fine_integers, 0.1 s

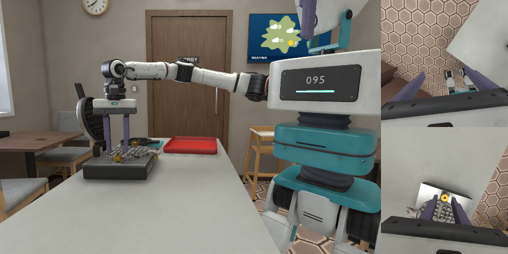R 547 -457 107, 0 0 -100, 84 -54 0, 44. L 475 157 387, 0 0 -100, 0 -100 0, 128. Base. Camera 829 217 290, -67 -73 -15, -74 67 1
54665,-45695,10725,-27594,-15006,-35,4395,47495,15682,38690,-31413,-1,-24,12800,0,0,0

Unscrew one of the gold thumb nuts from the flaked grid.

54664,-45695,10725,-29912,-9597,-37,4394,47502,15687,38690,-31413,-3,-23,12800,10,4,7
